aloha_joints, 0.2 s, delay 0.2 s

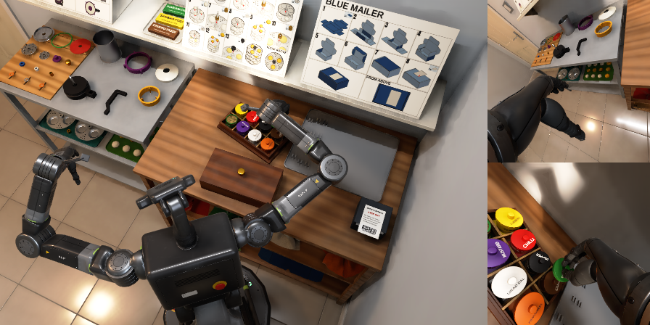R joints -37 109 65 104 68 -87 61, 538 -452 120, -4 -11 -99, 84 -55 2, 3, tips 15 38 124, 24 55 125, 6 59 125, -10 42 56, -22 41 51. L joints 98 58 -31 110 75 -115 38, 479 327 229, 0 0 -100, -100 0 0, 96, tips 15 12 123, 21 -106 124, 4 -106 125, -13 -107 122, -28 -104 102. Torso joints 129. Base. Camera -359 -88 1471, 48 -11 -87, -28 -96 -3
[1.707, 1.011, -0.537, 1.929, 1.312, -2.015, 0.656, 1.00, 0.015, 0.012, 0.123, 0.021, -0.106, 0.124, 0.004, -0.106, 0.125, -0.013, -0.107, 0.122, -0.028, -0.104, 0.102, -0.638, 1.909, 1.135, 1.817, 1.182, -1.511, 1.065, 0.04, 0.015, 0.038, 0.124, 0.024, 0.055, 0.125, 0.006, 0.059, 0.125, -0.010, 0.042, 0.056, -0.022, 0.041, 0.051, 0.129, 0.000, 0.000, 0.000]

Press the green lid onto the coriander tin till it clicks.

[1.701, 1.014, -0.536, 1.931, 1.312, -2.010, 0.657, 1.00, 0.015, 0.012, 0.123, 0.021, -0.106, 0.124, 0.004, -0.106, 0.125, -0.013, -0.107, 0.122, -0.028, -0.104, 0.102, -0.732, 2.160, 1.186, 1.741, 1.236, -1.439, 1.100, 0.00, 0.016, 0.052, 0.119, 0.022, 0.049, 0.123, 0.006, 0.052, 0.122, -0.010, 0.042, 0.056, -0.021, 0.041, 0.051, 0.130, 0.000, 0.000, 0.000]
